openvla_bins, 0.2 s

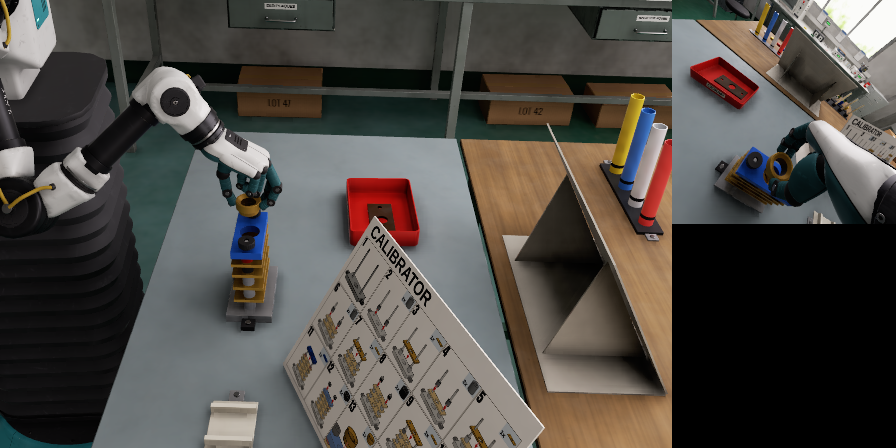R -148 -42 1212, -3 81 59, 100 1 3, 36, tips 15 20 124, 24 71 125, 6 72 125, -10 43 56, -22 42 51. Base. Camera 1683, 3 -81 -58

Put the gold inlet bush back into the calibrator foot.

128 136 127 126 132 131 57 128 128 128 128 128 128 128 128 128 128 128 128 128 128 128 128 128 128
